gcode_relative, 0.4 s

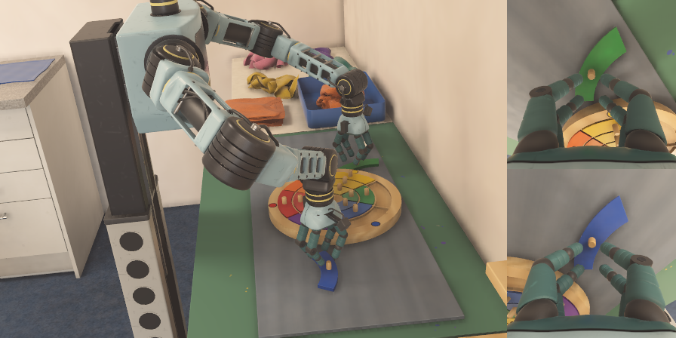R 339 -254 49, 0 0 -100, -87 -49 0, 23, tips 19 -19 131, 19 20 131, -19 20 131, -19 -19 131. L 495 197 50, 0 0 -100, 71 -71 0, 23, tips 19 19 131, 19 -20 131, -19 -20 131, -19 20 131. Base. Camera 218 -1324 812, -1 89 -45, 99 -4 -10

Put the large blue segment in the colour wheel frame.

T1 G91 G1 X0.3 Y-0.4 Z-6.9 A0.0 B0.0 C0.0 S23.1
T2 G91 G1 X0.2 Y0.4 Z-7.3 A0.0 B0.0 C0.0 S22.8
